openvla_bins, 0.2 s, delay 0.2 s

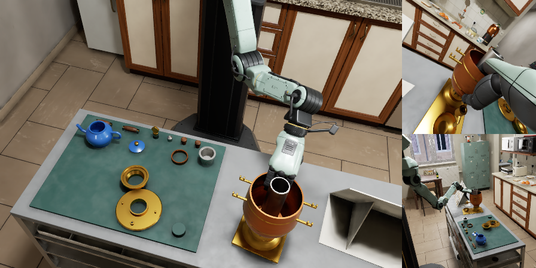R 239 156 1075, -7 75 66, -43 57 -70, 11, tips 20 38 148, 26 72 149, 5 65 146, -16 74 145. Base. Camera 1093, 4 -64 -77

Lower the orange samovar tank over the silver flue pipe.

128 128 128 128 128 128 58 128 129 128 128 127 128 128 132 129 128 129 129 128 128 128
